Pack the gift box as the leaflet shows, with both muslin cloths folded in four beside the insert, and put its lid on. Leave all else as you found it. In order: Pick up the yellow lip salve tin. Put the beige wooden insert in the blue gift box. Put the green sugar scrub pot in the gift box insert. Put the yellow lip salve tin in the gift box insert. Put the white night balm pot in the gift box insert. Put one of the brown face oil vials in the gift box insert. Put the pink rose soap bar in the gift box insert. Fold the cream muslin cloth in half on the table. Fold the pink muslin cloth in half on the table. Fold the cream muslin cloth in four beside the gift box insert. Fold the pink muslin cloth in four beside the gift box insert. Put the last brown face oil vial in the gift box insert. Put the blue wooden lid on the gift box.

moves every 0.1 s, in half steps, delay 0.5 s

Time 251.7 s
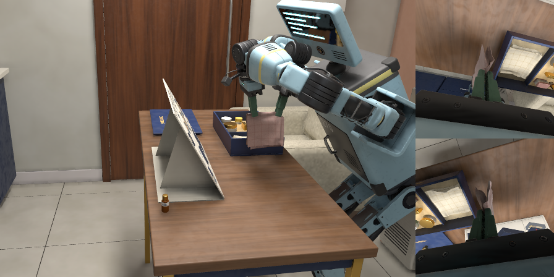C522 R566610589479598496517500402003e553569663 L545610585521598503483500598004e580572524

hold
hold
hold
hold
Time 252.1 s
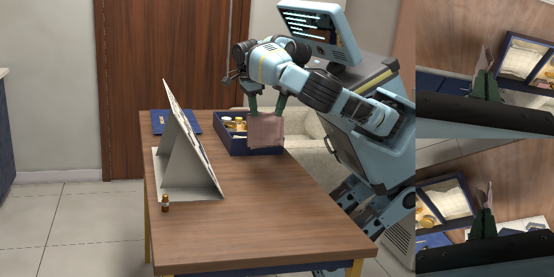C522 R566610589479598496518500402003e553569663 L545610585521598503483500598004e580572524

hold
hold
hold
hold
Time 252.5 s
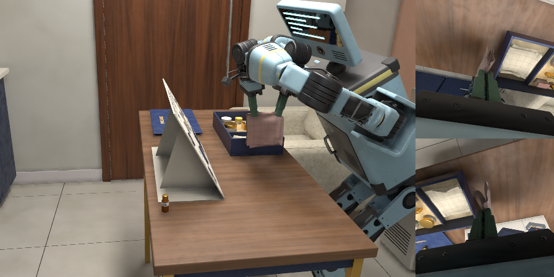C522 R566610589479598496518500402003e553569663 L545610585520598503483500598004e580572524

hold
hold
hold
hold
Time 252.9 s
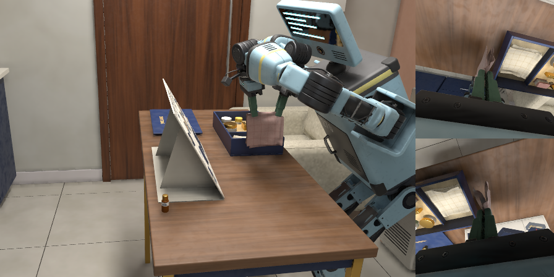C522 R566610589479598496518500402003e553569663 L545610585520598503483500598004e580572524

hold
hold
hold
hold
